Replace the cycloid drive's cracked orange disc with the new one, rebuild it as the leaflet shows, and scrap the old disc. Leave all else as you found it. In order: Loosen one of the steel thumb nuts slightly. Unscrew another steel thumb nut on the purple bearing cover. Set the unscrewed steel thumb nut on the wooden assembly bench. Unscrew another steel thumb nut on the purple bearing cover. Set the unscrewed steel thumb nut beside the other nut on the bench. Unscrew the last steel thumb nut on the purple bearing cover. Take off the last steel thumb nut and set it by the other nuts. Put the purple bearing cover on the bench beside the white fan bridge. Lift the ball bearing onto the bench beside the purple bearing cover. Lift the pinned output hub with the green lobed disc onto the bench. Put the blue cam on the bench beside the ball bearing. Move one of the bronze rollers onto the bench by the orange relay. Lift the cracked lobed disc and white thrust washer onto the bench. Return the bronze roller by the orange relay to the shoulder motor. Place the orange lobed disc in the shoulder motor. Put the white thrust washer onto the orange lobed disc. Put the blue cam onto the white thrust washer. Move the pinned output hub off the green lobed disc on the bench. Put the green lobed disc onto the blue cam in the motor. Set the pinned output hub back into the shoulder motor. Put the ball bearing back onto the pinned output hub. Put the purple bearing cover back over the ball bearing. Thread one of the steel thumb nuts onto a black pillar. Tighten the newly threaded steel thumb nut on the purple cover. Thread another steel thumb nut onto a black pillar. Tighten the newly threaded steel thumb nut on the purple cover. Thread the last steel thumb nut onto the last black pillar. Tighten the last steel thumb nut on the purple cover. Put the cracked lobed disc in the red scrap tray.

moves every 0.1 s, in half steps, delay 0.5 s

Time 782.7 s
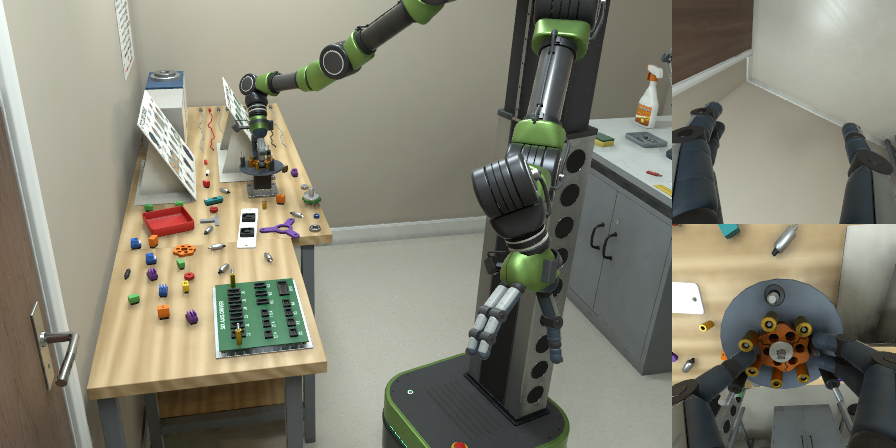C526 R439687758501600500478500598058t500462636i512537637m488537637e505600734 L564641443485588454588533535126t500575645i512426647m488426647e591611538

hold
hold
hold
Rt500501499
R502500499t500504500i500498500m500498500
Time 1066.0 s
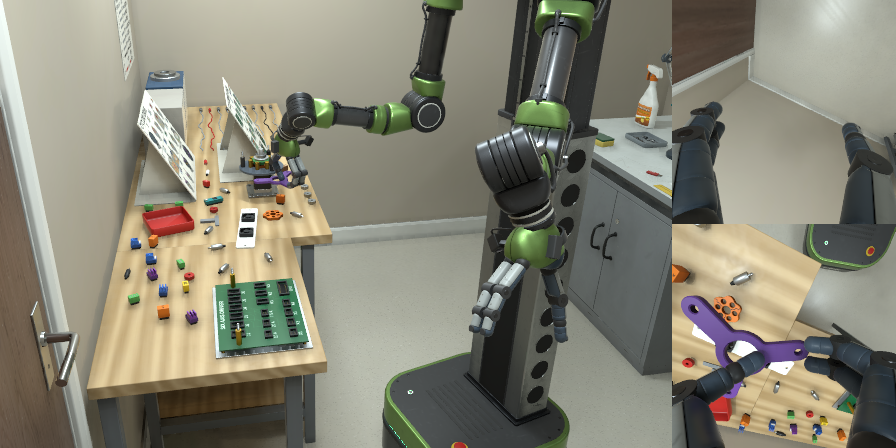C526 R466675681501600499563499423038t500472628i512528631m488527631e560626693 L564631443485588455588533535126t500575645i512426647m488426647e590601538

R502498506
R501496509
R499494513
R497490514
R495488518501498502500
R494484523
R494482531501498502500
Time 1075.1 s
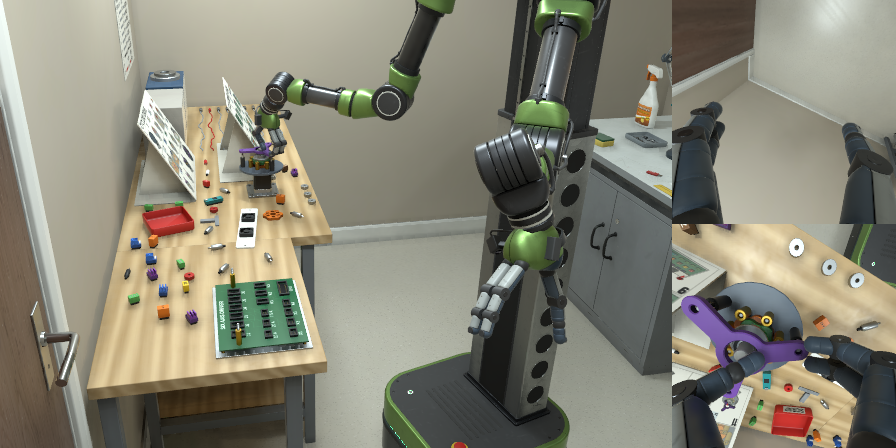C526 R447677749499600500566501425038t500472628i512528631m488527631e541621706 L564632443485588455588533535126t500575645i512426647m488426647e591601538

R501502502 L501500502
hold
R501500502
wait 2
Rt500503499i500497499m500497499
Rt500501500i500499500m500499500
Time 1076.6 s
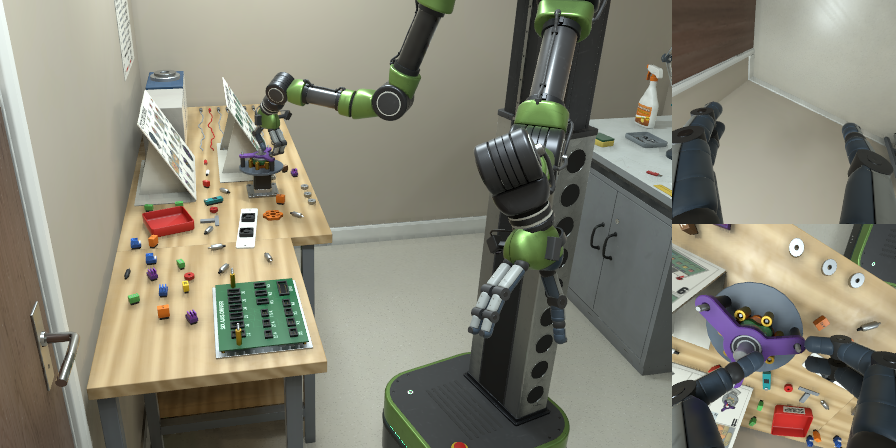C526 R447677749499600500566501425041t500471629i512529631m488529631e541621706 L564632443485588455588533535126t500575645i512426647m488426647e591601538

hold
hold
hold
hold
hold
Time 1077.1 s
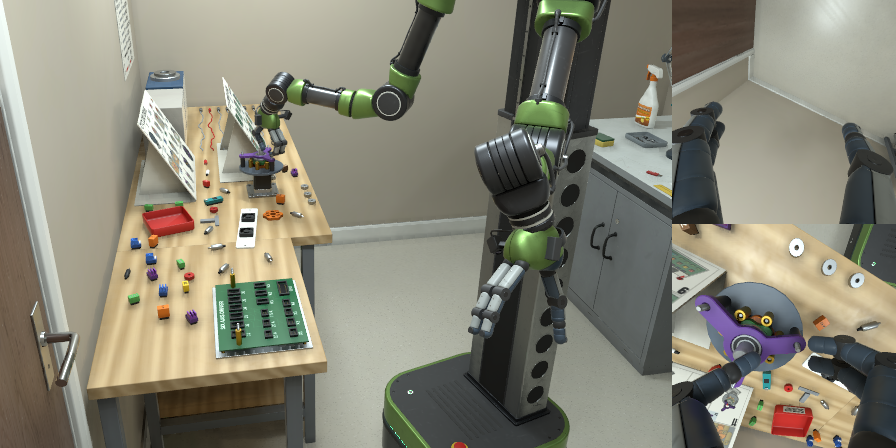C526 R447677749499600500566501425046t500468629i512531631m488531631e541621706 L564632443485588455588533535126t500575645i512426647m488426647e591601538

hold
hold
hold
hold
hold
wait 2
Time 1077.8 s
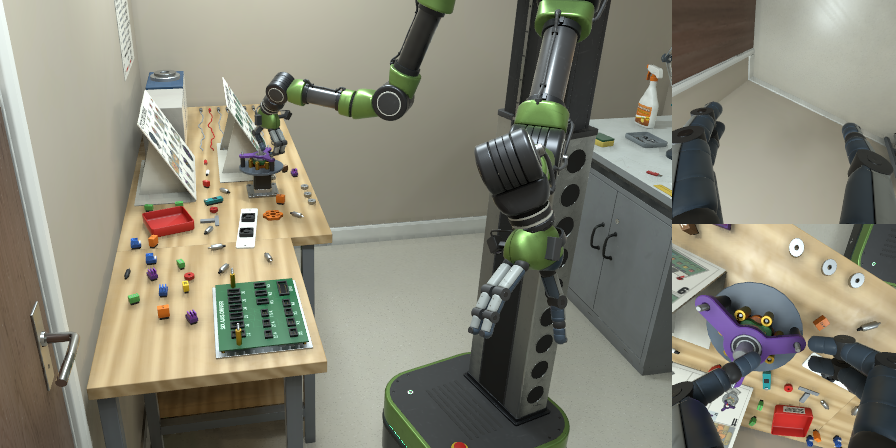C526 R447677749499600500566501425046t500468629i512531631m488531631e541621706 L564632443485588455588533535126t500575645i512426647m488426647e591601538

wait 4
R501496502 L502494503
R501482502e498484501 L502480503e499482498
R501464502e498466501 L501462502e499464498
R501446502e498452501 L501446502e498450497
R501440502e498450501 L504440502e498446497
R501442502e498450501 L504442502e498448497
R501452502e498450501 L503452501e499450498
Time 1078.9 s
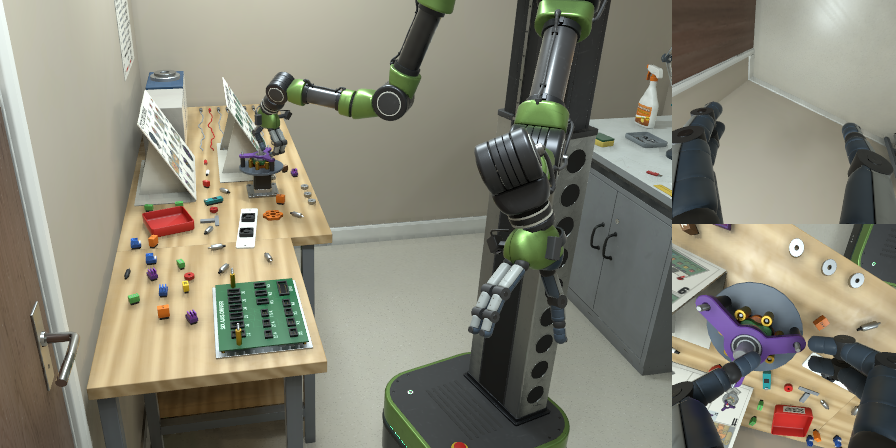C526 R447677749499600500566501425046t500468629i512531631m488531631e541621706 L564632443485588455588533535126t500575645i512426647m488426647e591601538

R501470502e498458501 L501470502e498458501
hold
hold
hold
hold
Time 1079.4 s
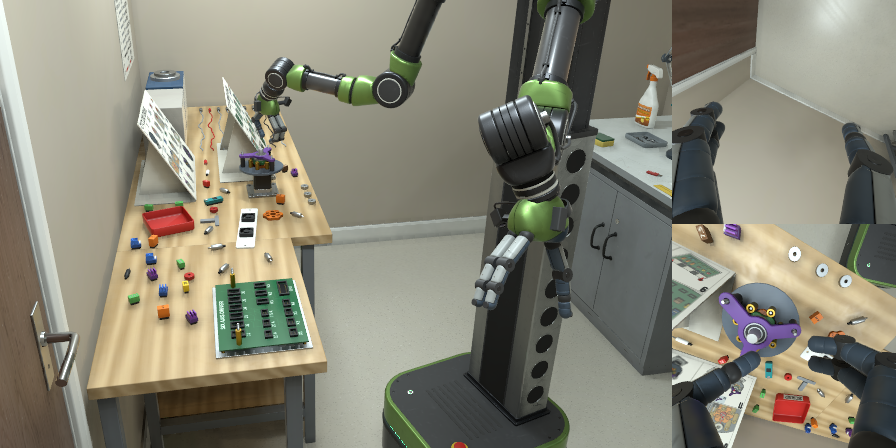C526 R447665749499600500566501425046t500468629i512531631m488531631e541612706 L564620443485588454588533535126t500575645i512426647m488426647e590592538

hold
Rt500499501i500501501
Rt500492507i500507507m500507507
Rt500477515i500521515m500521515
Rt500469515i500531515m500532515
Rt500470509i500533508m500533508
hold
Rt500488499i500510499m500510499
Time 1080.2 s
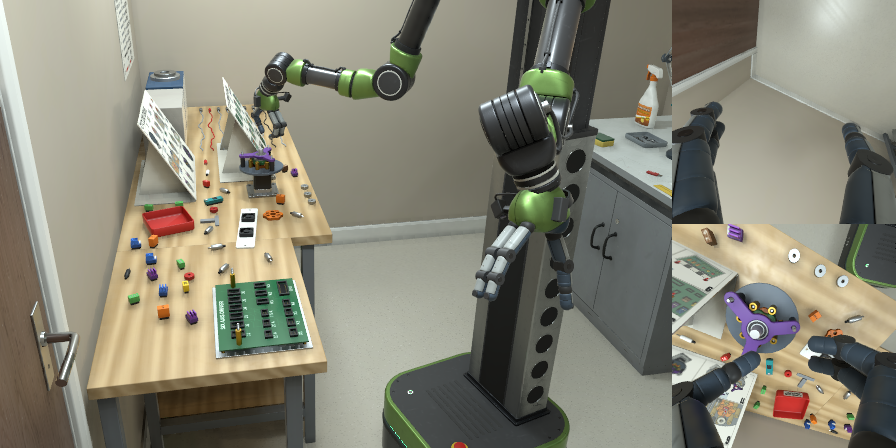C526 R447663749499600500566501425047t500468630i512531631m488531631e541607706 L564618443485588455588533535126t500575645i512426647m488426647e591587538

hold
Rt500497499i500501500m500501500
R503500501t500506500i500494500m500494500
R506500498t500512500i500488500m500488500
R514500495t500512500i500488500m500488500
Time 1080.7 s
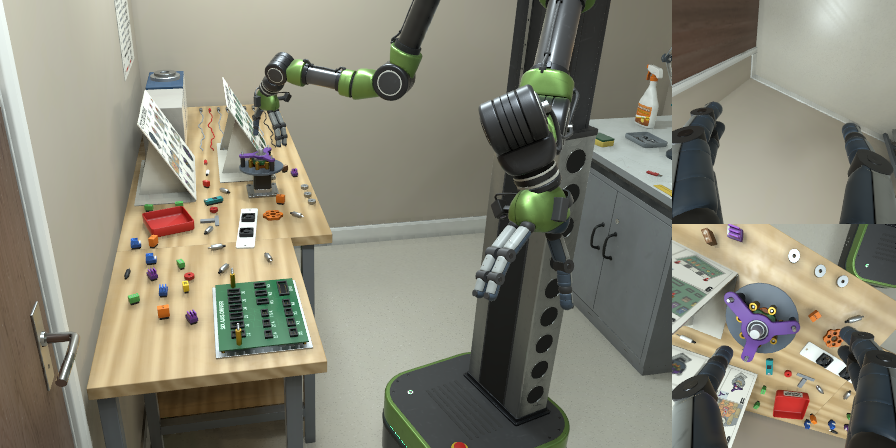C526 R447663749499600500566501425124t500430647i512571647m488571647e541607706 L564618443485588455588533535126t500575645i512426647m488426647e591587538

R523502491t500511500i500489500m500489500
R531504486t500511500i500489500m500489500
R541506482t500511500i500489500m500489500
R549508476t500511500i500489500m500489500
R560510471t500511500i500489500m500489500
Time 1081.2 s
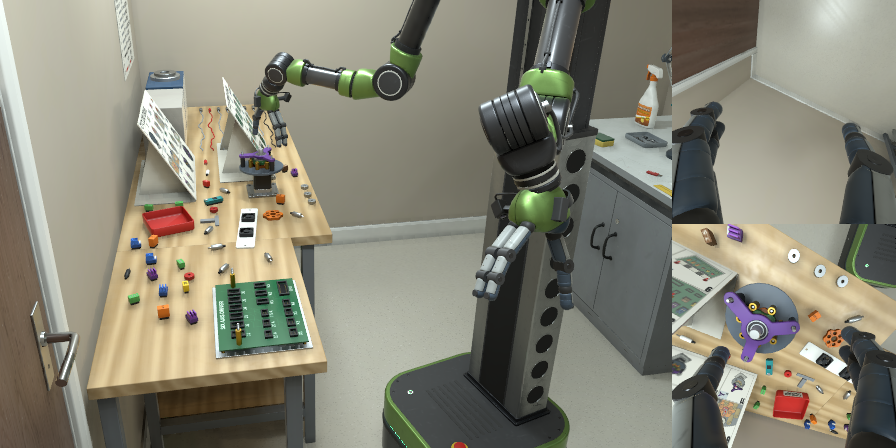C526 R447663749499600500566501425119t500431646i512567647m488567647e541607706 L564618443485588455588533535126t500575645i512426647m488426647e591587538

R568514468t500511500i500489500m500489500
R570522468t500511500i500489500m500488500
R569534469497498499500t500511500i500488500m500488500
R563548471495494496500t500512500i500488500m500488500
R558558475494492495500t500502499i500498499m500498499
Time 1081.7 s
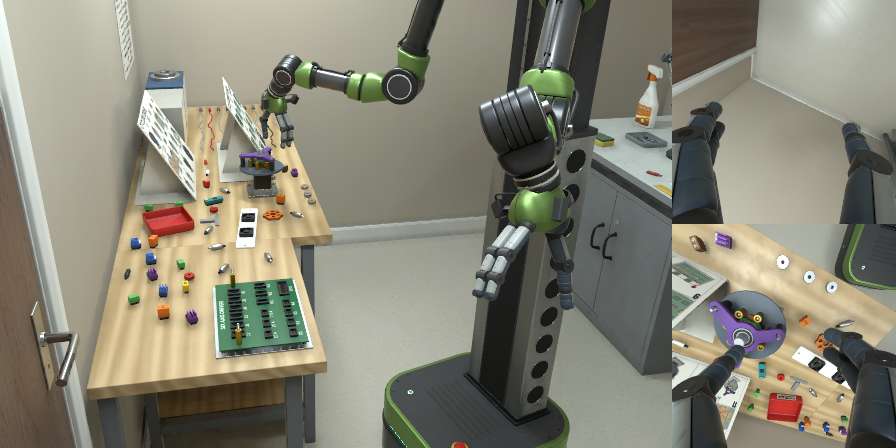C526 R454664745499600500566501425084t500449646i512550647m488550647e548609703 L564618443485588455588533535126t500575645i512426647m488426647e591587538

R553566478494492492500t500502500i500499500m500499500
R551570482494494495500t500502500i500499500m500499500
R543570485494494495500t500507499i500495499m500495499
R535568488495494496500t500501500i500499500m500499500
R523562491t500502500i500499500m500499500
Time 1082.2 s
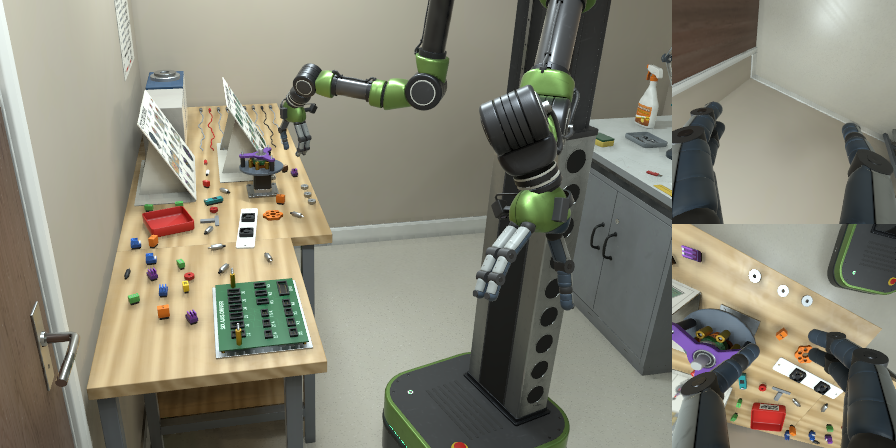C526 R469670737499600499567500426050t500466646i512533647m488533647e563612698 L564618443485588455588533535126t500575645i512426647m488426647e591587538

R514558495t500505499i500497500m500497500
R507554500500500500500t500501500i500500501m500500501
R504550502t500503500i500497500m500497500
R502544503t500499501i500499500m500499500
R499536503
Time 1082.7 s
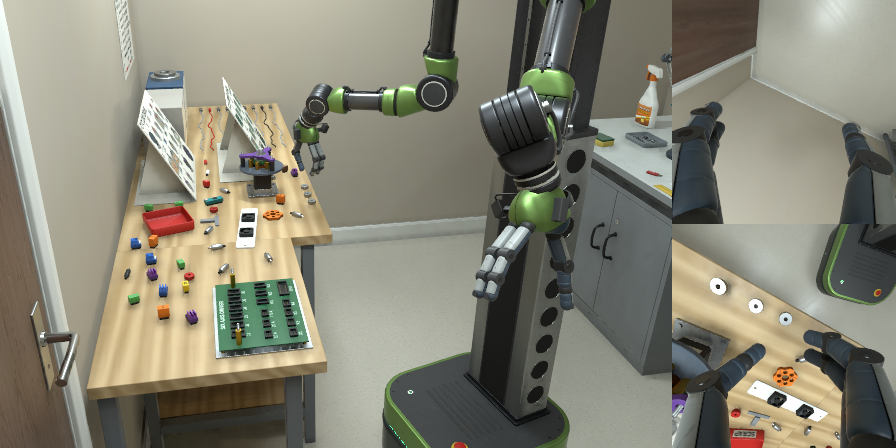C526 R479685733504600495571493430041t500471645i512529646m488529646e570612695 L564618443485588455588533535126t500575645i512426647m488426647e590587538

R501530502
R503524501t500499500
R503518501
R501512502
hold
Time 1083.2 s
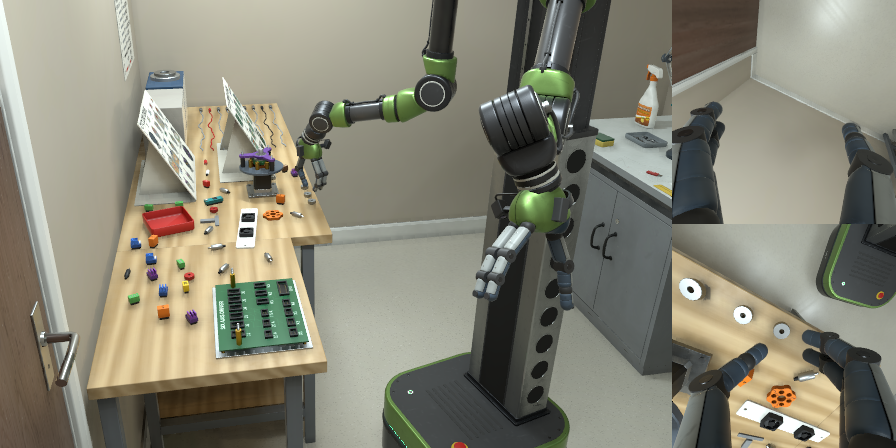C526 R481697732505600495571493430037t500473645i512528647m488527647e568612696 L564618443485588455588533535126t500575645i512426647m488426647e590587538

hold
hold
hold
hold
hold
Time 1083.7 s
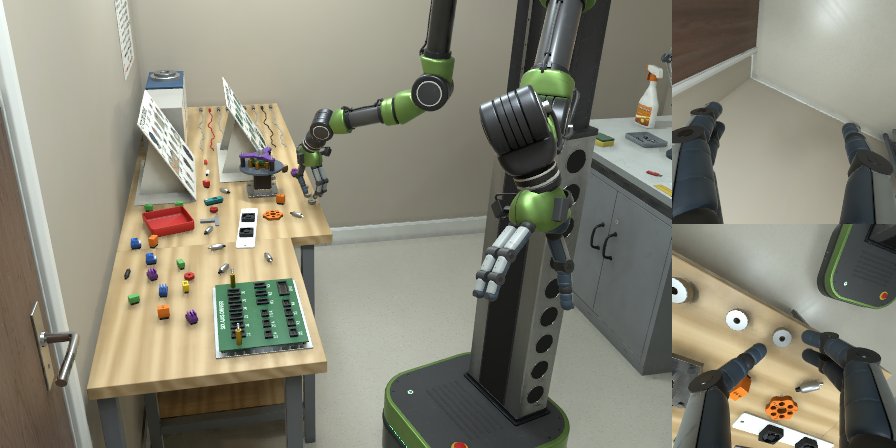C526 R481703732505600495571493430038t500472646i512527647m488527647e566612697 L564618443485588455588533535126t500575645i512426647m488426647e591587538

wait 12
R502502503
R502504503
R502506503
R501508502
R501512502
R501514502
R499514503
R501516502
R501516502
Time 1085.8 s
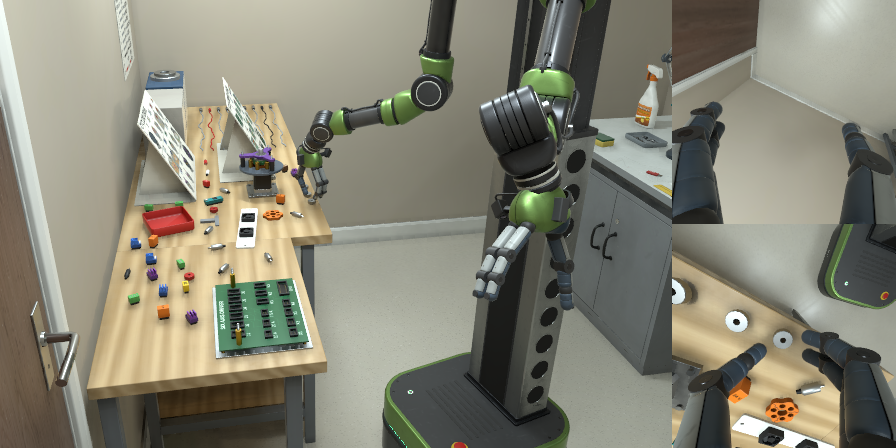C526 R481704732505600495571493430039t500472646i512527647m488527647e566612697 L564618443485588455588533535126t500575645i512426647m488426647e591587538

R501514502
R501510502
R501508502
R502506503
hold
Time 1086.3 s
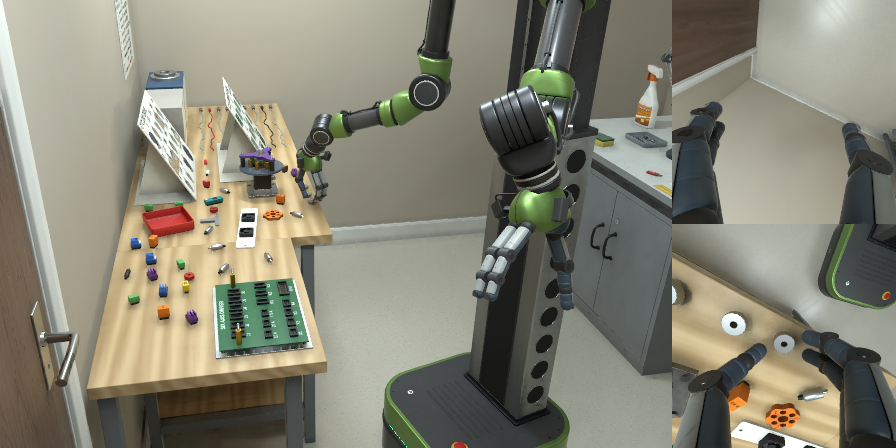C526 R481707732505600495571493430039t500472646i512527647m488527647e564612697 L564618443485588455588533535126t500575645i512426647m488426647e590587538

hold
hold
Rt500505500i500495500m500495500
hold
Rt500505500i500495500m500495500
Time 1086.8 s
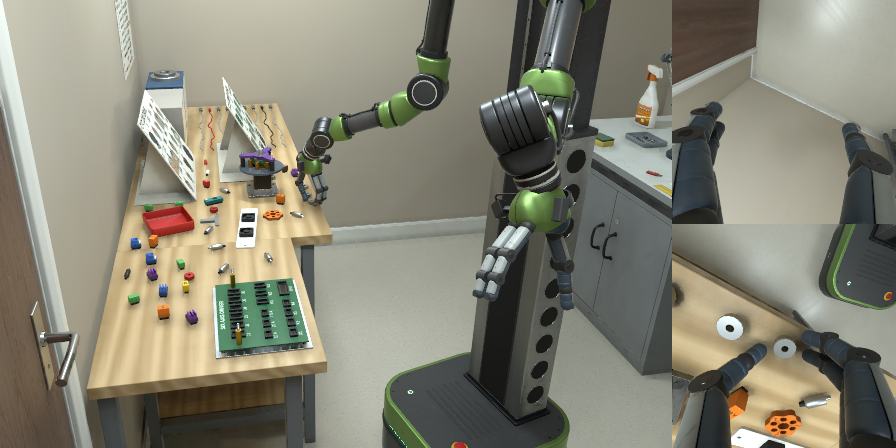C526 R481709732504600495572493430038t500472645i512527647m488527647e563612698 L564618443485588455588533535126t500575645i512426647m488426647e591587538

Rt500505500i500495500m500495500
Rt500505500i500495500m500495500
Rt500505500i500495500m500495500
Rt500505500i500495500m500495500
Rt500500501i500495500m500495500
Rt500501499i500499499m500499499
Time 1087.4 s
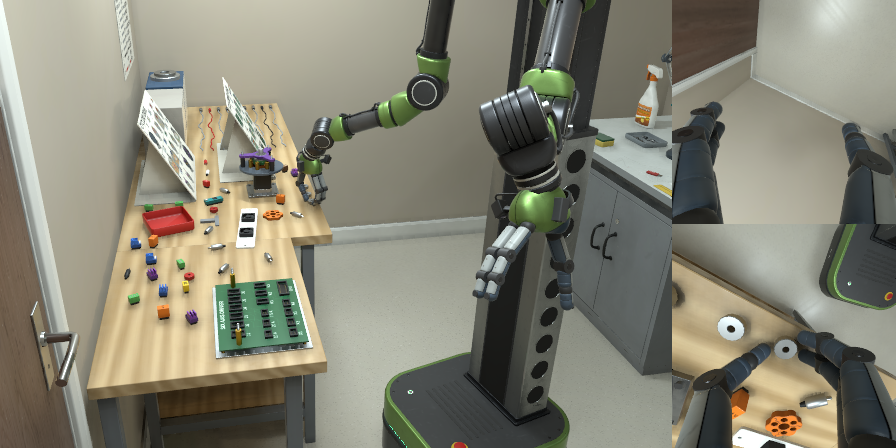C526 R481709733504600495572493430029t500477645i512522647m488522647e563612698 L564618443485588455588533535126t500575645i512426647m488426647e590587538

Rt500505498i500497498m500497498
Rt500509497i500495498m500495498
Rt500510497i500494498m500494498
Rt500508497
Rm500493498
hold
